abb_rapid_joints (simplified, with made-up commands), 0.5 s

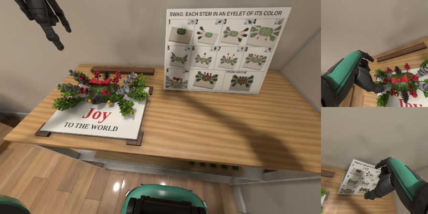R joints 148 6 -89 59 82 -102 67, 593 -5 1194, 9 -2 -100, 93 -34 9, 58, tips 15 -3 125, 15 96 125, 6 44 75, -10 40 66, -22 39 60. L joints 152 73 -103 118 78 -91 59, 515 314 1052, 9 4 -100, -94 -33 -9, 57, tips 15 2 124, 15 -96 125, 6 -44 74, -10 -40 66, -21 -39 60. Torso joints 131. Base. Head 6 36. Camera 206 9 1156, 61 9 -79, 10 -99 -3
T_ROB_R: MoveAbsJ [147.7,5.9,-89.1,58.6,82.4,-101.7,67.3], v10, fine, tool0;
T_ROB_R: g_MoveTo 57.8;
T_ROB_R: Set_thumb [14.7,-2.9,124.8];
T_ROB_R: Set_index [14.9,95.9,125.1];
T_ROB_R: Set_middle [6.4,43.9,74.6];
T_ROB_R: Set_ring [-9.7,39.9,66.1];
T_ROB_R: Set_little [-21.6,38.8,59.7];
T_ROB_L: MoveAbsJ [151.7,73.4,-103.0,117.7,77.9,-91.2,59.2], v10, fine, tool0;
T_ROB_L: g_MoveTo 56.8;
T_ROB_L: Set_thumb [15.0,2.2,124.2];
T_ROB_L: Set_index [15.1,-95.7,125.1];
T_ROB_L: Set_middle [6.1,-43.5,74.2];
T_ROB_L: Set_ring [-9.7,-40.0,65.7];
T_ROB_L: Set_little [-21.1,-38.9,59.8];
Set_torso [131.4];
Set_base [0.0,0.0,0.0];
Set_head [6.0,36.0];

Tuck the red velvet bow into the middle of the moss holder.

Stop;
